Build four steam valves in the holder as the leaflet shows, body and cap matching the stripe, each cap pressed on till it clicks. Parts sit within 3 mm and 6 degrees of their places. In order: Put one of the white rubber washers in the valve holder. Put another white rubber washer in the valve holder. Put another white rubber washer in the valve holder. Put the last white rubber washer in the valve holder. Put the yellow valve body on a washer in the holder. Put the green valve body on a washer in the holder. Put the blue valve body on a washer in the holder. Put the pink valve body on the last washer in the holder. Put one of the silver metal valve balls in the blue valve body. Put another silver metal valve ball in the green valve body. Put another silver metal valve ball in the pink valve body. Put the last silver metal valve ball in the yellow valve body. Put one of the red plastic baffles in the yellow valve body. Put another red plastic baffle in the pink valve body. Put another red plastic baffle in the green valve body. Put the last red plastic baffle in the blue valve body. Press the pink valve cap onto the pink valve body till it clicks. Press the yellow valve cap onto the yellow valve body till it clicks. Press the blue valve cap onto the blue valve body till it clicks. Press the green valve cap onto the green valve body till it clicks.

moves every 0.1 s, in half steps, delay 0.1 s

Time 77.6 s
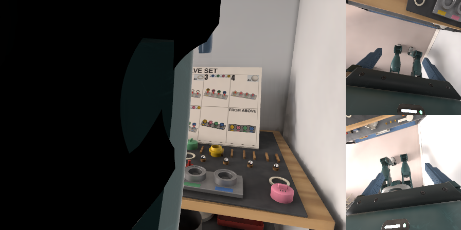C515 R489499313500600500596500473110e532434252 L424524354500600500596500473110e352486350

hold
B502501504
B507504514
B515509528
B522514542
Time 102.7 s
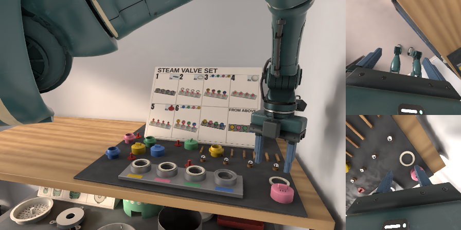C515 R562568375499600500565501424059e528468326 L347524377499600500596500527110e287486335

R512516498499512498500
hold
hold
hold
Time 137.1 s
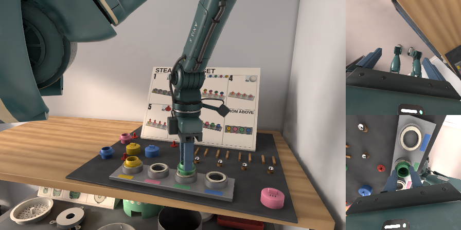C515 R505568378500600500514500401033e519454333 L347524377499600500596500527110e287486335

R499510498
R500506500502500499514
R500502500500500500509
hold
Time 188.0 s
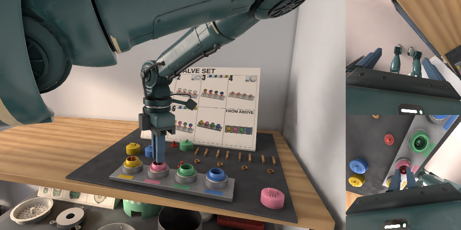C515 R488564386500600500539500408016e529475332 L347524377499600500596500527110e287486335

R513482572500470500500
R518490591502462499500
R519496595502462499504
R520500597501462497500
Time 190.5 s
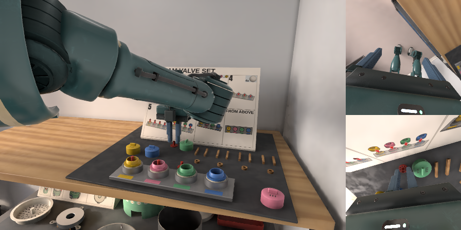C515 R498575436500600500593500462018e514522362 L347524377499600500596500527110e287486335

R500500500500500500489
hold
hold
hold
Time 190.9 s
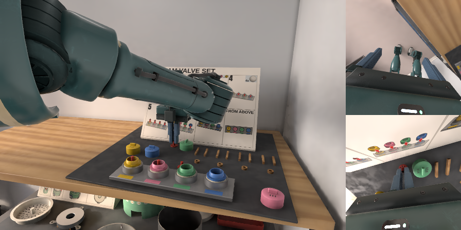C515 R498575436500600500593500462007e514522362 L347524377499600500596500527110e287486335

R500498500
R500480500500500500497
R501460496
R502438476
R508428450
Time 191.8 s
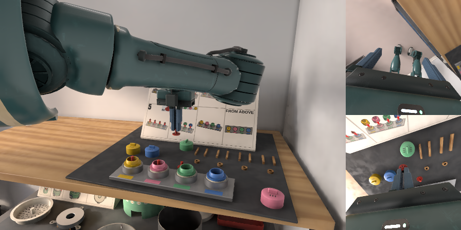C515 R500558417501600501593500462006e529500344 L347524377499600500596500527110e287486335

R511496390
R513500387497502503500
R514504386
R515506393
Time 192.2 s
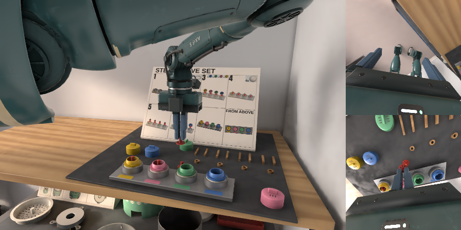C515 R503557391501600500593500462006e528469327 L347524377499600500596500528110e287486335

R511512418
R507520449
R505516477
R502506493
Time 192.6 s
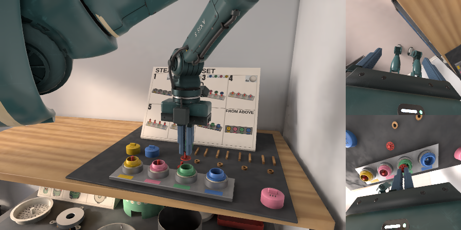C515 R505560378500600500593500462006e526462320 L347524377499600500596500527110e287486335

hold
hold
hold
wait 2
R500508500
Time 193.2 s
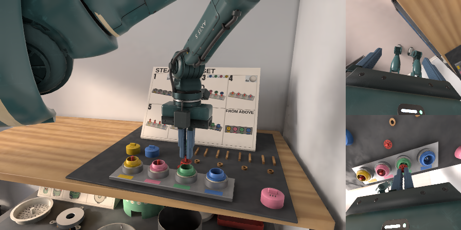C515 R505561378500600500593500462006e526462320 L347524377499600500596500527110e287486335

R502518499
R502520499
R502518499
R500518500
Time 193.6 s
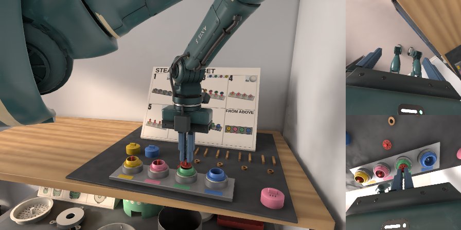C515 R505564378500600500593500462006e526464322 L347524377499600500596500527110e287486335

R500514500
R500508500
R500504500500500500510
hold
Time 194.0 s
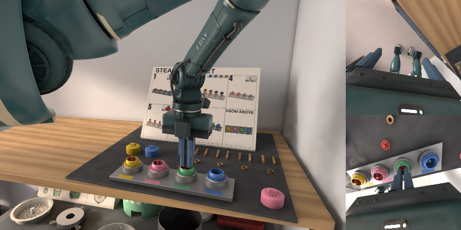C515 R505567378500600500593500462006e527465323 L347524377499600500596500527110e287486335

hold
R500500500
R500498500
R501488502
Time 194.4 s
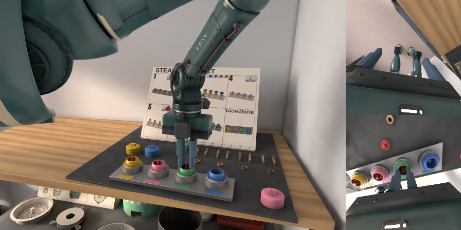C515 R505566378500600500593500462016e527465323 L347524377499600500596500528110e287486335

R500476511
R496474537
R494482566
R492504579
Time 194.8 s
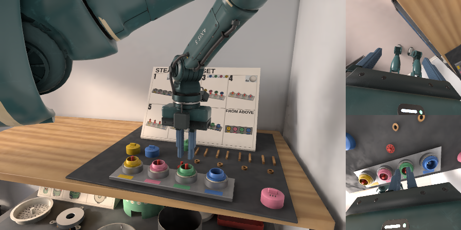C515 R505562386500600500593500462016e528468326 L347524377499600500596500528110e287486335

R492524573500500500504
R495532546
R497530522
R498516507
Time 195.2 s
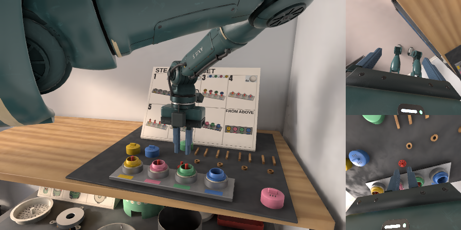C515 R504568397500600499592500462020e530480334 L347524377499600500596500527110e287486335

R501506502
hold
hold
hold
R499510498500500500503
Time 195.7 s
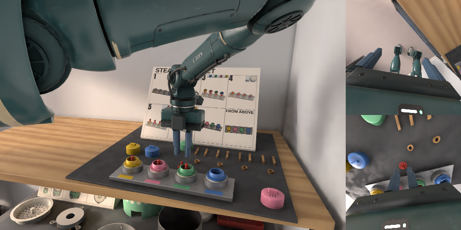C515 R504568397500600500592500462020e530480334 L347524377499600500596500527110e287486335

R497522499
R500528500500500500495
R501526502
R500518500
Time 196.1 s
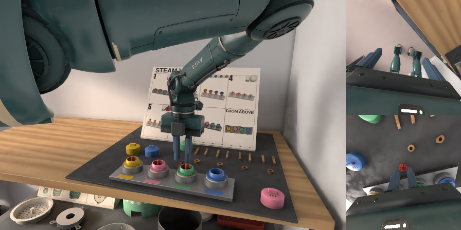C515 R503574397500600500592500462018e530483336 L347524377499600500596500527110e287486335

R500510500
hold
hold
R499500498500500500489
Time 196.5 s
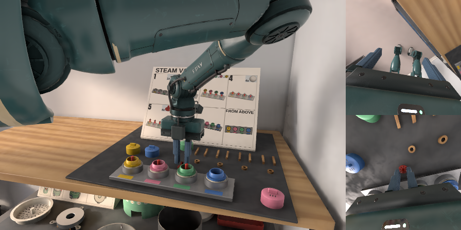C515 R503575397500600500592500462018e530484336 L347524377499600500596500527110e287486335

hold
R500500500
R500500500500500500497
R500498500
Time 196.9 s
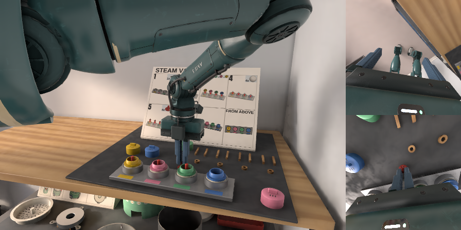C515 R503575397500600500592500462007e530484336 L347524377499600500596500527110e287486335

R502484499
R505468496
R516452479
R530444459
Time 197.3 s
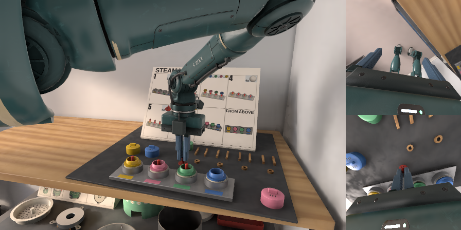C515 R505569395500600500592500462007e530478333 L347524377499600500596501528110e287486335

R545452441
R554468432
R559484428
R555492429
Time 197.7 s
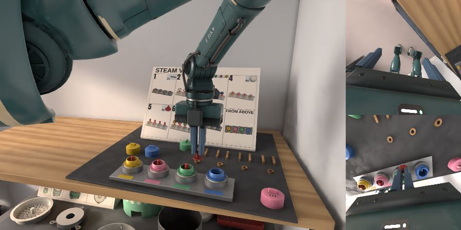C515 R516561381500600500593500462007e526462320 L347524377499600500596500527110e287486335

R542498445
R526500467
R514500484
hold
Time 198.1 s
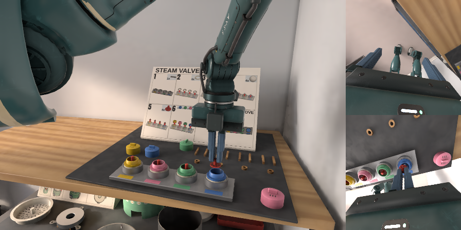C515 R522561372500600500593500462007e524458313 L347524377499600500596500527110e287486335

hold
hold
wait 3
R500508500
R500518500
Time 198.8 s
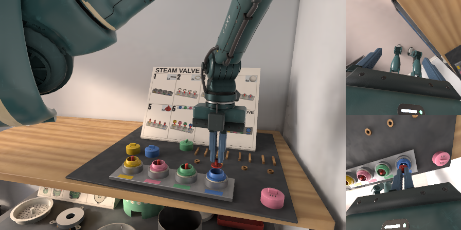C515 R523561372500600500593500462007e524458314 L347524377499600500596500527110e287486335

R502522499
R501520497
R499516498
R500512500
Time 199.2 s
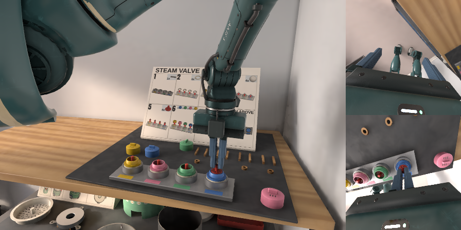C515 R523565372500600500593500462007e525460316 L347524377499600500596500527110e287486335

R501508502
R500506500500500500509
hold
hold
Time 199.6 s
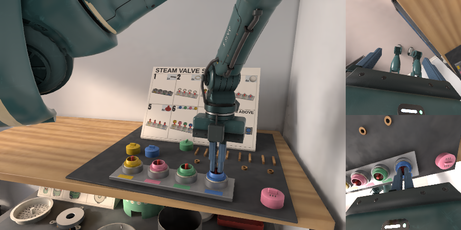C515 R523567372500600500593500462016e525461317 L347524377499600500596500527110e287486335

hold
R500498500
R504486499
R509474497502502499500
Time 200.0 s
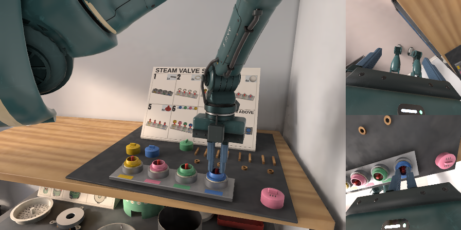C515 R523566372500600500593500462016e525460316 L347524377499600500596501527110e287486335

R527476486502516499500
R546482475500530500500
R558490471498534501500
R559496470500536500521
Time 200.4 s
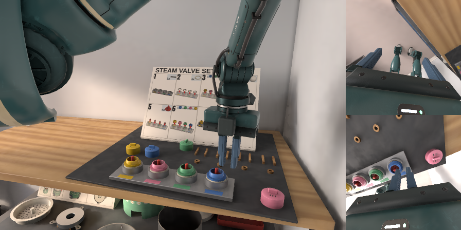C515 R532561367500600500584500446016e523457311 L347524377499600500596500527110e287486335

R559500468500536500500
R559502468500536500540
R559510470499536498532
R554516472499534498500
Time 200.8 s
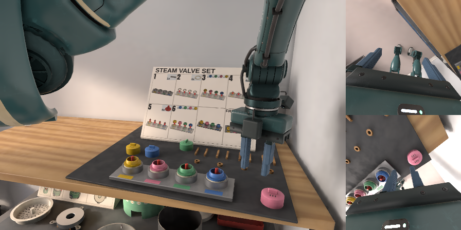C515 R544562360500600500566500425044e523457308 L347524377499600500596500527110e287486335

R537522480500528500500
R521524488500520500500
R509516495
hold
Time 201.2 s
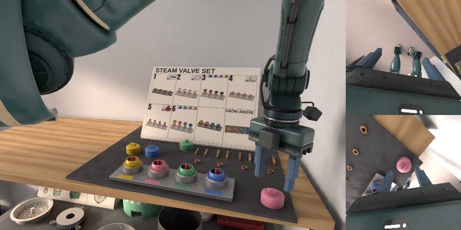C515 R550567357500600500554500416058e524460309 L347524377499600500596500527110e287486335

hold
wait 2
R502512499
R502526499500500500503
R500534500
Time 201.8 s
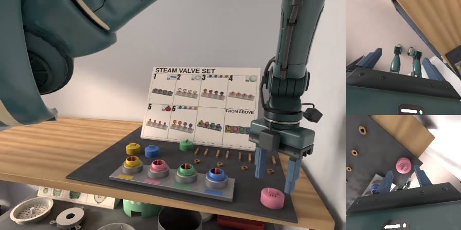C515 R550569357500600500554500416058e525461310 L347524377499600500596500527110e287486335

R500532500
R502526499500500500495
R500520500
R500512500
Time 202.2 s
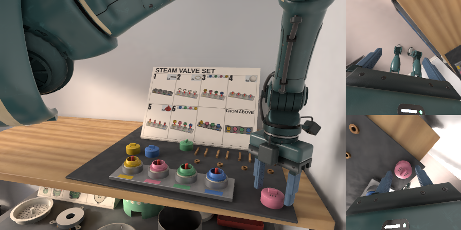C515 R550575357500600500554500416056e527464312 L347524377499600500596500527110e287486335

hold
R500502500
R498502501500500500477
hold
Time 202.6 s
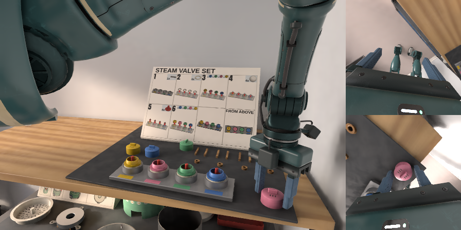C515 R550576357500600500554500416047e527465313 L347524377499600500596500527110e287486335

hold
hold
R500496500
R500482500
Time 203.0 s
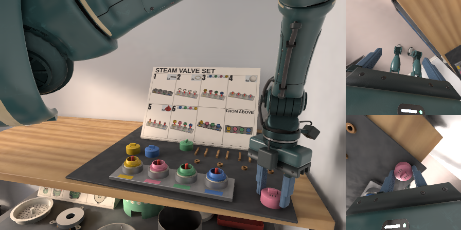C515 R550576357500600500554500416045e527464313 L347524377499600500596500527110e287486335

R494464502
R474444509
R450432520500498500500
R428444530
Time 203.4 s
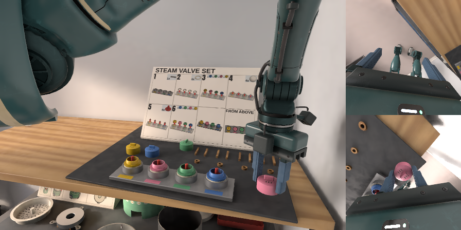C515 R545565359500600500555500416045e523457309 L347524377499600500596501527110e287486335

R414464537498496501500
R406480540
R406490540501496502500
R404496541501496502500
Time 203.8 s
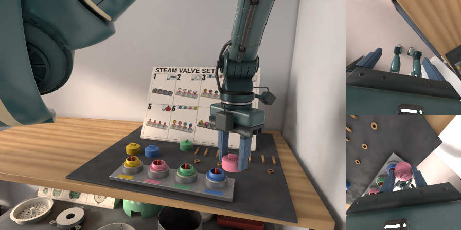C515 R522559369500600500557499418045e519451314 L347524377499600500596501527110e287486335

R402500540501496502500
R402500540501496502500
R402500542501496502500e509518548
R406500540500496500500
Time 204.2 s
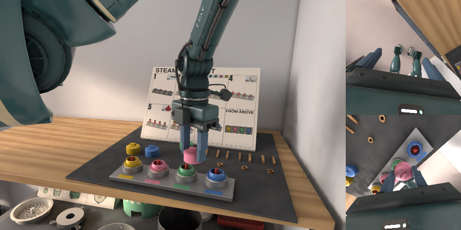C515 R501559378500600500560500420045e520453325 L347524377499600500596501527110e287486335

R411502536500496500500
R429502528501496502500
R454500521
R478500510
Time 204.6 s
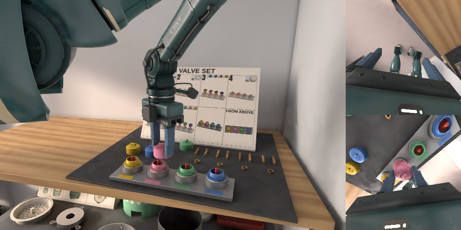C515 R488559384500600500561500421045e522458334 L347524377499600500596501527110e287486335

hold
hold
hold
hold
R500510500
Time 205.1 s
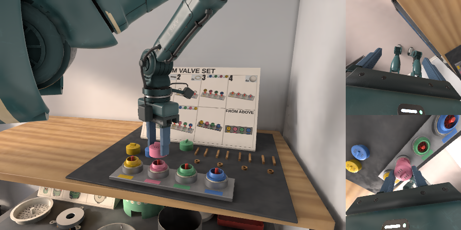C515 R487559384500600500561500421045e522459335 L347524377499600500596500527110e287486335

R500522500
R500528500
R500526500
R500522500
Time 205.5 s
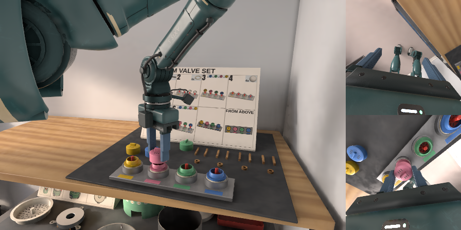C515 R487564384500600500561500421045e523462337 L347524377499600500596500527110e287486335

R500520500
R500518500
R498516501
R500514500
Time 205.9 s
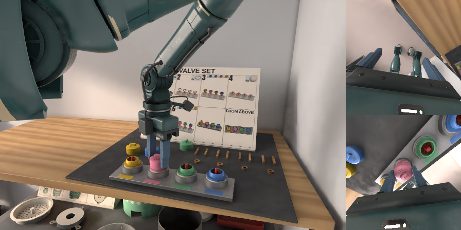C515 R487568384500600501561500421045e524465339 L347524377499600500596500527110e287486335

R500518500
hold
R500516500
R500508500
R500500500
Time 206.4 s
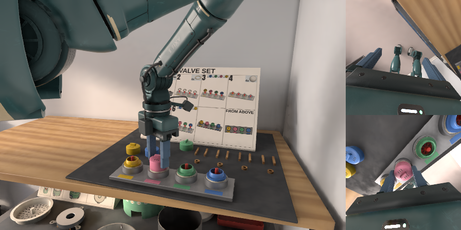C515 R487568384500600501561500421045e524465339 L347525376499600500596500527110e287486335

R500498500
hold
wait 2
R500500500
R500502500500500500515
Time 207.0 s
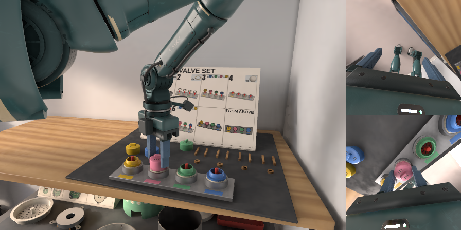C515 R487568384500600500561500421045e524465339 L347524377499600500596500528110e287486335

R500502500500500500510
hold
hold
R500498500
R500486500
